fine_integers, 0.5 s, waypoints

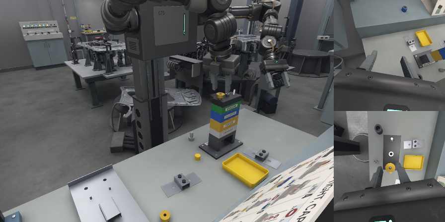R 529 -113 276, -5 25 -97, 97 23 1, 38. L 582 235 218, 62 -36 -70, -50 -86 0, 66. Base. Camera 953 -681 528, -71 54 -45, 61 79 -2
52944,-11327,27586,-18157,-23067,-2385,3824,58214,23503,21757,26333,-7087,11003,6597,0,0,0

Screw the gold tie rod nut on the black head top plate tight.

53103,-11450,26786,-10722,-29511,-13,3824,58160,23481,21835,26314,-7117,11008,6697,45,-1,6
